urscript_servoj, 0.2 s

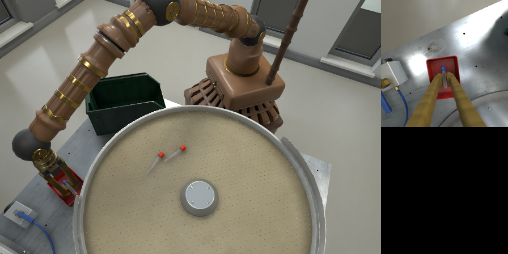R joints -25 56 66 0 59 85, 1017 464 26, 0 0 -100, -87 -50 0, 11. Camera 755 967 990, -24 -53 -81, -94 35 6
servoj([-0.4356, 0.9724, 1.1461, -0.0003, 1.0264, 1.4824])
rq_move(235)

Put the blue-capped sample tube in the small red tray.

rq_move(195)
